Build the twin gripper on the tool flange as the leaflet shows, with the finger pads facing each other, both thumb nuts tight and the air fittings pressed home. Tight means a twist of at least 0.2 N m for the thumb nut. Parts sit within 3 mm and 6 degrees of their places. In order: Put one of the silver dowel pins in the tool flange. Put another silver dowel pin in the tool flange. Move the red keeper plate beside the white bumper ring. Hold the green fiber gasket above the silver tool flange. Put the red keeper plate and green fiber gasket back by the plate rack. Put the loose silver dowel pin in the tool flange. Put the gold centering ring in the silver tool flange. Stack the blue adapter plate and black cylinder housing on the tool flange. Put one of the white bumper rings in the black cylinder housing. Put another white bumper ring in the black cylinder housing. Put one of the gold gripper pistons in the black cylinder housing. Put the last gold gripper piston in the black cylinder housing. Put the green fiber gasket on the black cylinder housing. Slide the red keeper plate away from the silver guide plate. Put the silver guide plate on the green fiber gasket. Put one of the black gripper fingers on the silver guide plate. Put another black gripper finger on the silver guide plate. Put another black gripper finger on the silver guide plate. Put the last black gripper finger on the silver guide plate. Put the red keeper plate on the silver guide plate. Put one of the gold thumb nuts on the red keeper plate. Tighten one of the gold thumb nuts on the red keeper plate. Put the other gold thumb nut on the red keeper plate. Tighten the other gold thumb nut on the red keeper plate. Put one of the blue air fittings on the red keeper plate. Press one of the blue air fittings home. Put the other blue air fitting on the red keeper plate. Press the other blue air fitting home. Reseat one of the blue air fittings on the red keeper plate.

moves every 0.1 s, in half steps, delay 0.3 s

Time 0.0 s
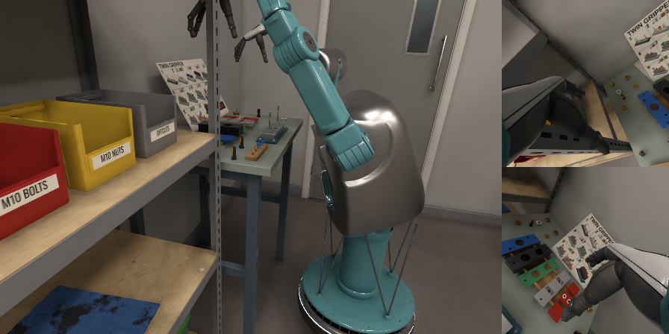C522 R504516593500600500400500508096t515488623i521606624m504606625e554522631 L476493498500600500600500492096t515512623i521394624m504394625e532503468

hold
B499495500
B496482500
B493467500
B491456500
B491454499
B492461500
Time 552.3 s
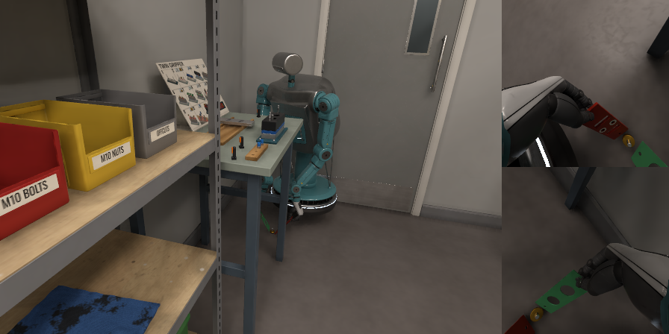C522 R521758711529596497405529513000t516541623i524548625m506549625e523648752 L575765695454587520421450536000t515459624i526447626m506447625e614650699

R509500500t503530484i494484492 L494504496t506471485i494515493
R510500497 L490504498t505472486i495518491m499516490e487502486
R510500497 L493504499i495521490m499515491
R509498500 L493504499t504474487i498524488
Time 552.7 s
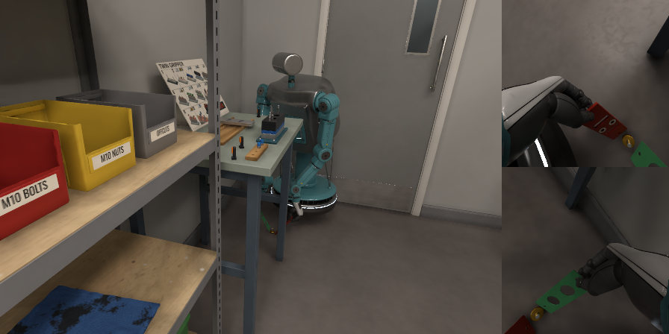C522 R521758711529596497405529513000t516541623i524548625m506549625e523648752 L575766694454587520421450536000t515458623i525446626m506448625e614650698

R509500500 Le489502490
R508500498 L496500500t502473486i496518491m498516489
R507498497
R508498498 L498500501
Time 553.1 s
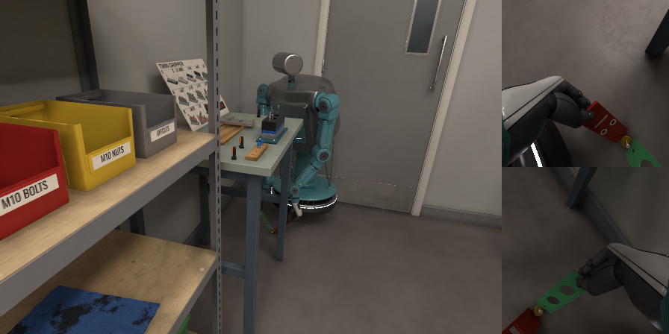C522 R524758710529596497405529513000t516541623i525548625m506549625e525648752 L573766694454587520421450536000t517458623i523447625m507448624e611651696

R510498497 Lt503472486m499515491
R511498499
R509496500
R508496498
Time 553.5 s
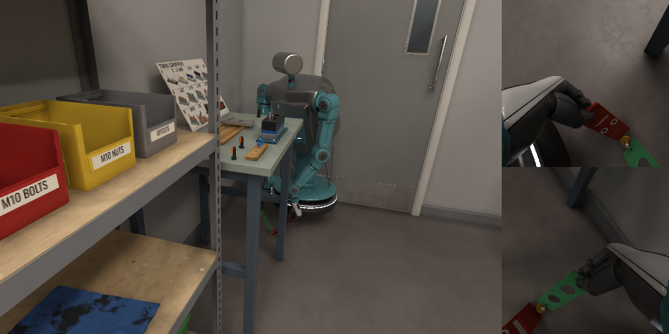C522 R525758710528596497405529513000t516541623i525548625m506549625e526647751 L572766694454587520421450536000t516459623i523447625m506448624e610651695

R508498498 Lt503472486i496518491m500514491
R510498497
R511498499
R511498499 Lt502472486i495513494m501513493
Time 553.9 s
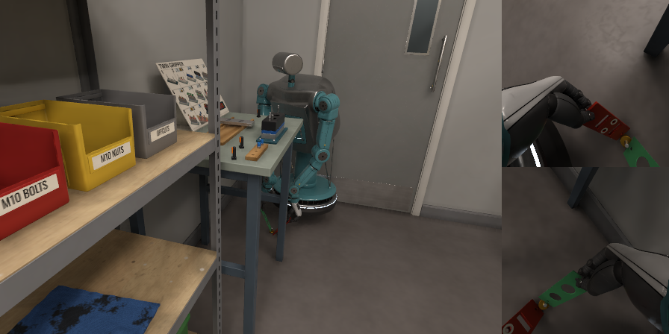C522 R527757710528596497405528513000t516541623i525548625m506549625e527647752 L572766694454587520422450536000t516459623i523447625m505448624e610651695

R510498497
R510498497
R509498500
R508498498 Lt502472486i494514494m502512493
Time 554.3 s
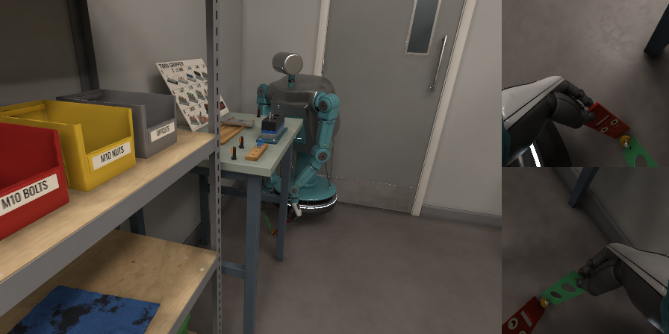C522 R529757710528596497405528513000t516541623i525548625m506549625e528648752 L572766694454587520421450536000t516459624i527448625m504448624e610651695

R506500499
hold
Li495517492m501514492
hold
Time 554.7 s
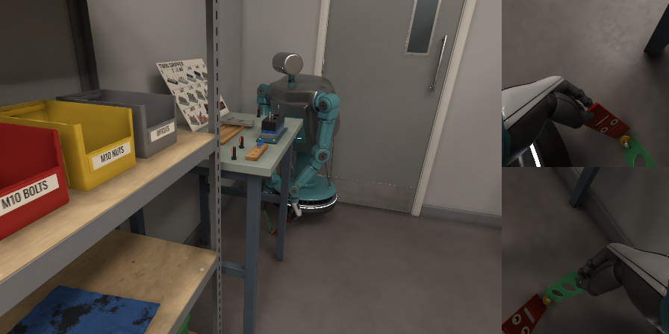C522 R531756709528596497405528513000t516540623i525548625m506549625e528648752 L572766694454587520421450536000t516459623i526448625m503448625e610651695

hold
Lt501472487i494515493
hold
R500498500
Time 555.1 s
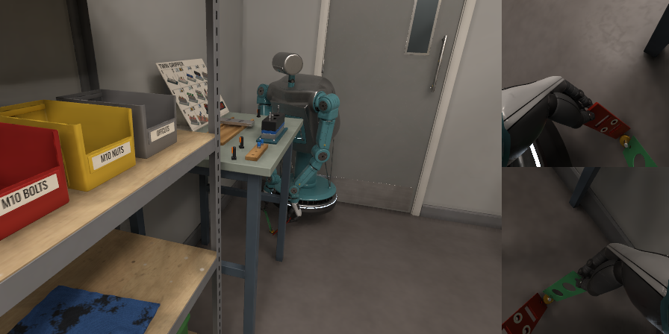C522 R532756709528596497405528513000t516540623i525548625m506549624e529647751 L572766694454587520421450536000t516459623i526448625m504448625e610651695

Ri493484492m498485491 L501502502i496519490
R500498500
R500496500 L498502501
R500494500
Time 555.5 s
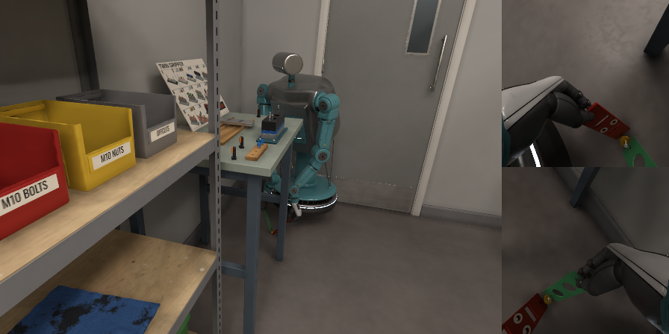C522 R531756709528596497405528513000t516540623i525548625m506549624e528648752 L572766694454587520421450536000t515459624i522447626m504447625e610651695

R500496500e487502504 L500502500t502472486i496518491
R500496500 L500502500
R502494499
Li497520490
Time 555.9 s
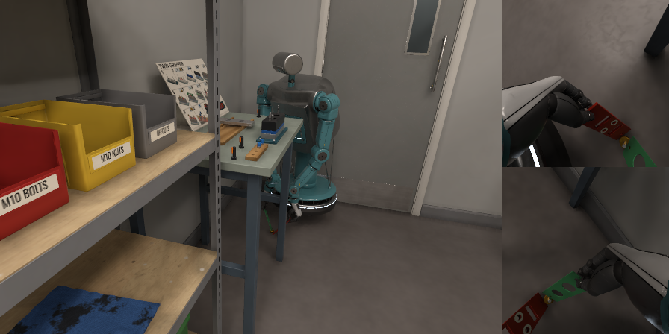C522 R532755709528596497405528513000t516540623i525547625m507549625e527648753 L572767694454586520422450536000t515459624i524448625m504448625e609651695

R500496500e491500500
R500496500
Lt501472486i496518491
hold
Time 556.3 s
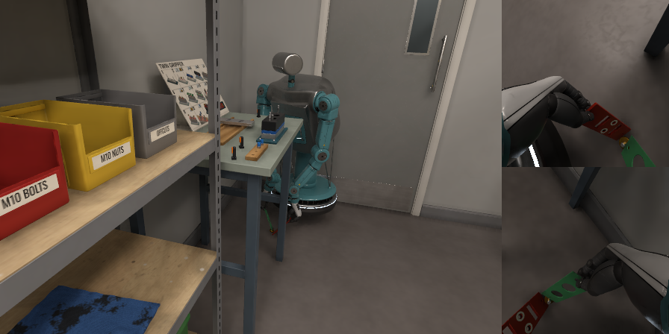C522 R532754709528596497405528513000t516540623i525547625m507549625e526648754 L572767694454586520422450536000t514459624i521447625m504448625e609651695

hold
Li496519490
hold
R502500499
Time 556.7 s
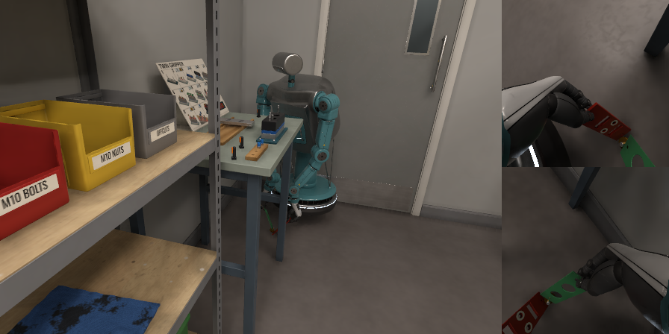C522 R532754709528596497405528513000t516540623i525547625m507549625e525648754 L572767694454586520422450536000t514459624i522448625m504447625e609651695

R504502498 Li495516492
R504504500 Li494514493m501515491
R504504500 L502500499
L502498499i497520490
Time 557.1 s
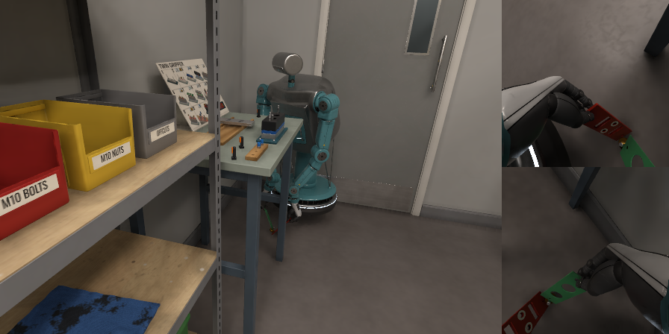C522 R532754709528596497405529513000t516540623i525547625m507549625e525648754 L572767694454586520422450536000t514459624i525449625m504447625e609651695

R504502500 L504498498i501524487
R504504500 L505498497t504473487i500523488m499516491
L505498497t503472486i497518491m498517490
R502504499 L507498497i497515493
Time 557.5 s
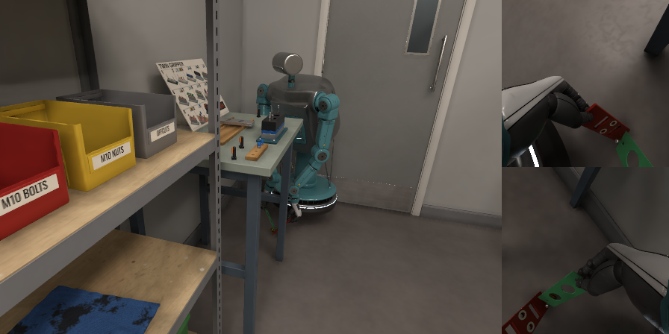C522 R533755709529596497405529513000t516540623i525547625m507549625e526648753 L572767694454586520422450536000t512459623i518448625m506447625e610651695

R502504499 L507498497
R502502499 L509498496t505471486i497516492m499516490
R502502499 L509498496t506471486i499519489
R503504501 L511496495
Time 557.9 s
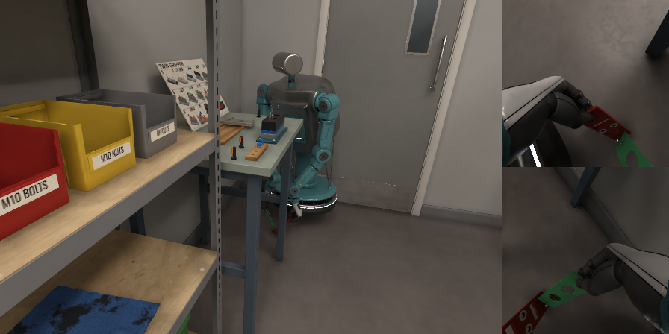C522 R534756709529596497405529513000t516540623i525547625m507549625e528648751 L574767694454587520421450536000t511460624i521449625m506447625e612651695

R504504500 L513496494i497515492m498517489
R502504499 L513494494t507471486i497513493
R500504500 L513492494
R502502499 L513492496i496511495m498518489e522500491
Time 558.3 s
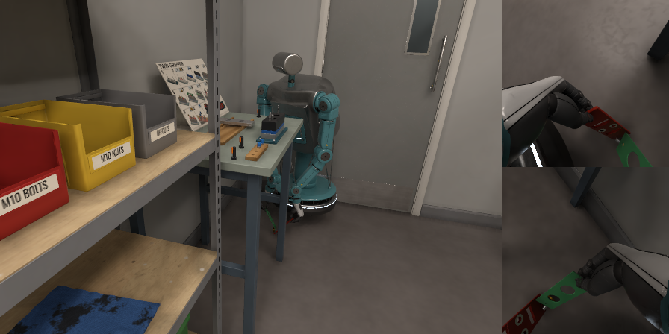C522 R534756709529596497405529513000t516541623i525547625m507549625e529647751 L575766693454587520421450536000t511460624i523451624m507447625e614651694

R504502498 L513494494i496513494
L510494493
R501504502 L509494496t507471486i497517492m499516490
L508496498i498520490m500515491
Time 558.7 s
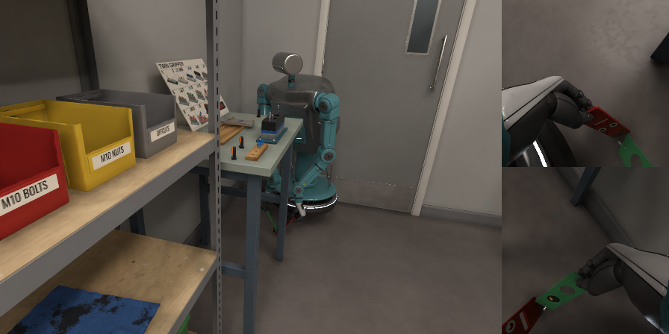C522 R534757709528596497405529513000t516541623i525547625m507549625e530647749 L578765691454587520421450536000t512460624i523450624m507447625e619650694

R502500499
Li497516492m499516490
Li496513493
hold
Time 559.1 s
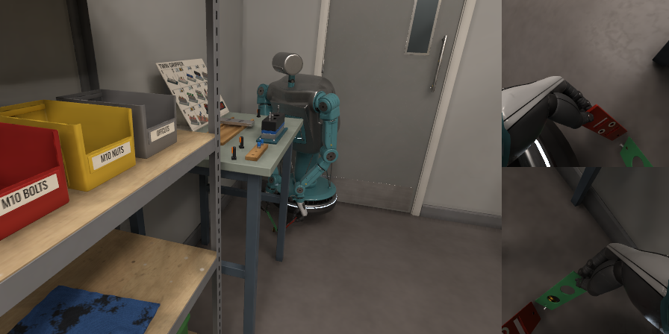C522 R535757709528596497405529513000t516541623i525547625m507549625e532646748 L580764690454587520421450536000t513460624i522449625m506448625e622650693

Rt504530484i493484492m498484490
Lt507471486i497518491m500514491
Li498519490
R500496496501496502500 L496500497500502500500
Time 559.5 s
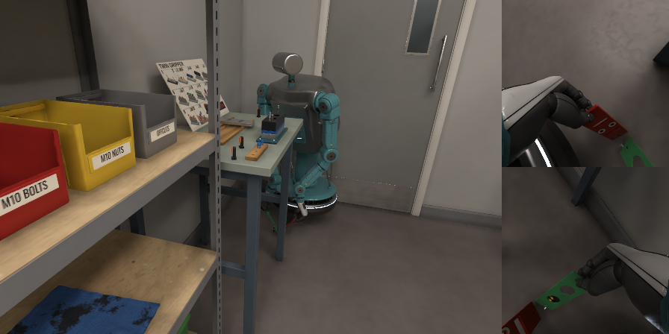C522 R535757709529596497405529513000t516541623i525547625m507549625e532646748 L581764690454587520421450536000t513460624i521448625m505448625e622650693

R497492490502492504500 L496500495500504500500i496514493m499515490
R494488496501498502500 L493500495500508500500
R490486507500508500500 L493500495500512500500
R484488521500516500500 L492498493500512500500t507470485i495511495m498518489
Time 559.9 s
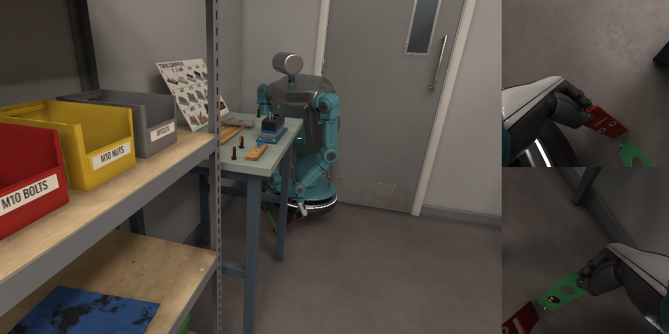C522 R535757708528596498405528512000t516541623i524547625m506549625e532646748 L580764690454587521422450537000t513460624i524450624m506448625e622650693

R479492530501524497500 L491498491500512500500
R478500542500530496500 L489500492500512500500
R480506550498534496500 L492500493500512500500i495514493m499516490
R484510554497536495500 L490500494498512501500
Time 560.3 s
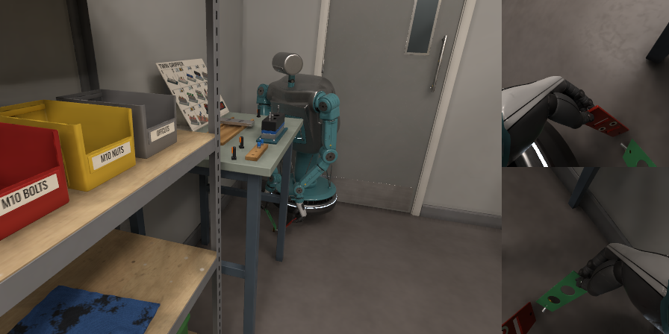C522 R532754710527596496406527519000t515541623i524547625m506549625e525648755 L579764689457587524425450544000t513460624i525450625m506447625e621650691

R489514556497538495500e483506539 L489500492498514501500
R494518552498536496500 L490502494500512500500t508470485i493510495
R500522547499534498500 L492502493500512500500
R504526540498532496500 L490502494500512500500i494512494
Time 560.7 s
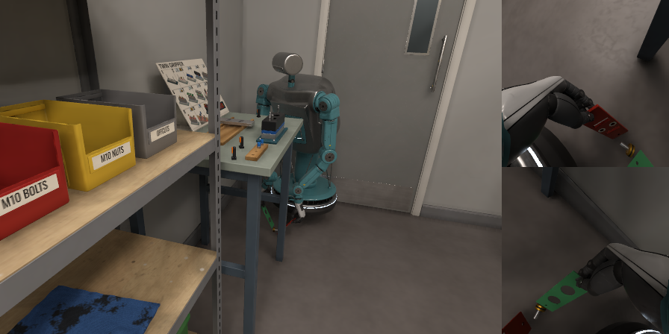C522 R528755721529595488415531542000t515541623i524547625m506549625e521650765 L576764687459587527429451551000t514460624i527450624m506447625e619651690

R508528531498528496500 L492504493500512500500i495518491
R510526522499524498500 L493506495500512500500
R510522511499518498500 L493506495500512500500i494516492
R506516504 L494504496500510500500
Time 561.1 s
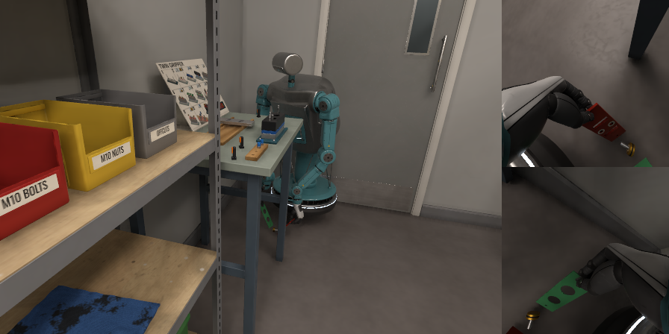C522 R528760729527594480427533560000t515541623i524547625m506549625e522651767 L575764686462587531434451557000t515459624i524447625m506448624e617651688

R504512498500502500500 L497504499500508500500
hold
hold
R500500500
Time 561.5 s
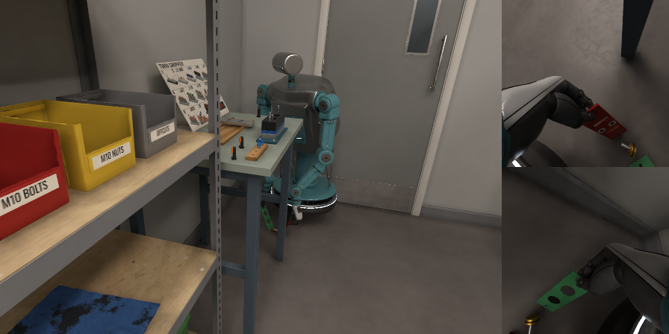C522 R530765732526594476436535568000t515541623i524547625m506549625e527650763 L573765685465587534439451562000t515460624i526449625m506448624e614651687

hold
hold
R500502496 L495502498
R501504493 L491502500
R503502492 L490502503
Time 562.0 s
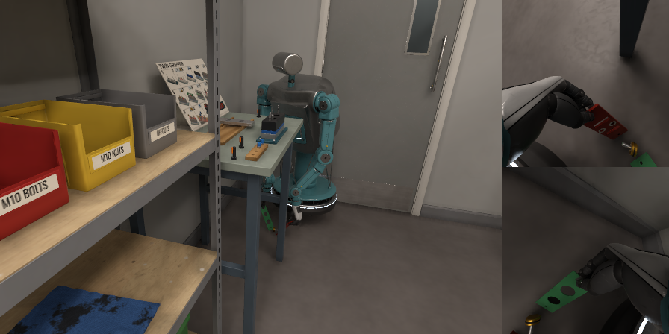C522 R530766732525594476436535569000t515541623i524547625m506549625e528650761 L573766685465587534440451563000t515460624i527449625m506448624e614651687

R505502493 L493502503
R508502489 L492502506t508470485i493516492
R507500492 L493500508
R507500492 L493500508
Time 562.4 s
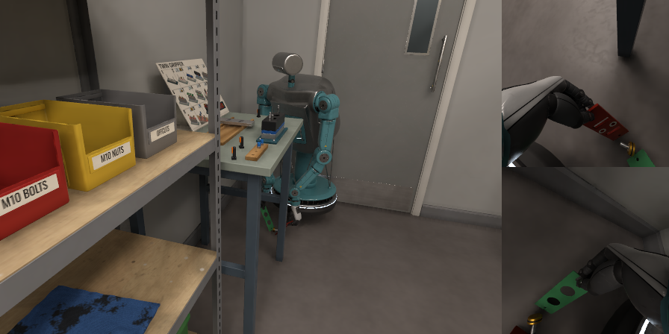C522 R530766731525594476436535568000t515541623i524547625m506549625e529649758 L572766685465587534440451563000t515460624i527449625m506448624e612651687

R505500493 L495500507i496520490m499515491
R505498493 L493500508
L493500508
R505500497 L492500506
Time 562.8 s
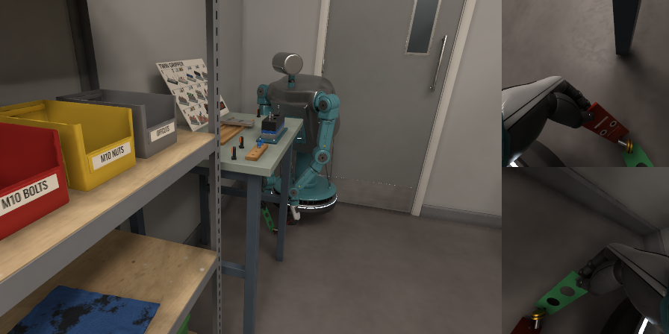C522 R532766729525594476436535568000t515541623i524547625m506549625e532648754 L570767687465587534440451563000t515459624i521447625m506448624e610651688

L494500505i494518491
R501500497 L494500505
L495500504
L494500505
